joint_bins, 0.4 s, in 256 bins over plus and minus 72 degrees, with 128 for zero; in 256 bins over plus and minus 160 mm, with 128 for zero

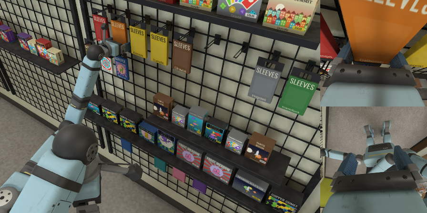R joints 157 0 -113 53 156 -115 55, 432 18 1462, 0 0 -100, 0 -100 0, 94. L joints 85 62 -13 69 19 -71 9, 551 879 1385, 70 70 -14, 70 -71 0, 87. Torso joints 149. Camera 522 -309 1990, 14 74 -65, 98 -18 0

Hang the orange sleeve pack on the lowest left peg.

128 128 128 128 128 128 128 255 131 127 127 129 126 125 128 219 128
